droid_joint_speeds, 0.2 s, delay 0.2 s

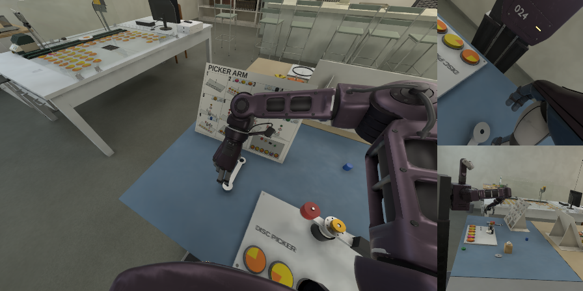R joints 102 19 -108 102 137 -73 -94, 344 22 113, 0 0 -100, -95 31 0, 50, tips 12 8 104, 20 71 105, 5 70 105, -9 34 56, -18 32 50. Torso joints 636. Base. Camera 126 13 512, 62 12 -78, 19 -98 0

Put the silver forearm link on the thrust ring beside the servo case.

[-0.12, -0.05, -0.14, -0.05, -0.09, 0.14, -0.09, 0.38, 0.000, 0.000, 0.000, 0.000, 0.000, 0.000, 0.000, 0.000, 0.000, 0.000, 0.000, 0.000, 0.000, 0.000, 0.000, 0.000, 0.000, 0.000, 0.00]
